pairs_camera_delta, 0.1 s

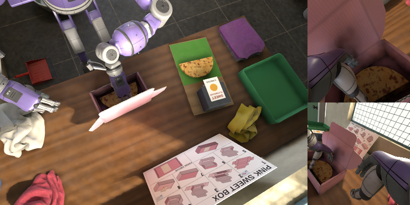R -372 -7 619, 21 16 96, 79 55 -26, 40, tips 15 19 124, 23 74 125, 6 74 125, -10 40 66. L -153 -34 799, -9 27 96, -47 -86 20, 96, tips 15 11 123, 21 -102 125, 4 -103 125, -13 -99 121. Base. Camera 843, 8 -27 -96

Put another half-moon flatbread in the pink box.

R: position x=+0 y=+0 z=+0 grip=+1 thumb thumb_x=+0 thumb_y=+0 thumb_z=+0 index index_x=+0 index_y=+1 index_z=+0 middle middle_x=+0 middle_y=+0 middle_z=+0 ring ring_x=+0 ring_y=+0 ring_z=+0 | L: position x=+6 y=-18 z=-35 rotation rx=+0.2 ry=+0.1 rz=+0.0 thumb thumb_x=+0 thumb_y=+0 thumb_z=+0 index index_x=+0 index_y=-2 index_z=+0 middle middle_x=+0 middle_y=-2 middle_z=+0 ring ring_x=+0 ring_y=-5 ring_z=+0 | base forward=+0 left=+0 turn_left=+0.0
